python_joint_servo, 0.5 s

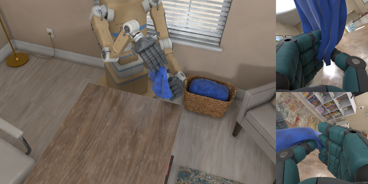R joints 71 21 92 25 -95 35, 774 -134 1152, 82 24 -53, 58 -28 77, 0, tips 0 -25 177, 43 2 183, 14 2 183, -14 2 183, -43 1 183. L joints 50 1 42 130 -46 -65, 799 -57 905, 59 -73 34, -50 -66 -55, 2, tips 0 20 180, 43 -8 184, 14 -8 184, -14 -8 184, -43 -8 184. Torso joints 367. Camera 1728 -751 2145, -61 31 -73, 45 89 0
right.servo_j([1.240, 0.362, 1.597, 0.434, -1.664, 0.614])
right.gripper.move(0.000)
right.move_thumb(0.000, -0.025, 0.177)
right.move_index(0.043, 0.002, 0.183)
right.move_middle(0.014, 0.002, 0.183)
right.move_ring(-0.014, 0.002, 0.183)
right.move_little(-0.043, 0.001, 0.183)
left.servo_j([0.869, 0.018, 0.740, 2.265, -0.795, -1.136])
left.gripper.move(0.002)
left.move_thumb(0.000, 0.020, 0.180)
left.move_index(0.043, -0.008, 0.184)
left.move_middle(0.014, -0.008, 0.184)
left.move_ring(-0.014, -0.008, 0.184)
left.move_little(-0.043, -0.008, 0.184)
torso.move(0.367)

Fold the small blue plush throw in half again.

right.servo_j([1.240, 0.363, 1.598, 0.435, -1.664, 0.616])
right.move_thumb(0.000, -0.008, 0.171)
right.move_index(0.043, -0.007, 0.179)
right.move_middle(0.014, -0.007, 0.179)
right.move_ring(-0.014, -0.007, 0.179)
right.move_little(-0.043, -0.007, 0.179)
left.servo_j([0.863, 0.014, 0.749, 2.259, -0.792, -1.135])
left.gripper.move(0.103)
left.move_thumb(0.000, 0.068, 0.180)
left.move_index(0.043, -0.060, 0.185)
left.move_middle(0.014, -0.060, 0.185)
left.move_ring(-0.014, -0.060, 0.185)
left.move_little(-0.043, -0.060, 0.185)
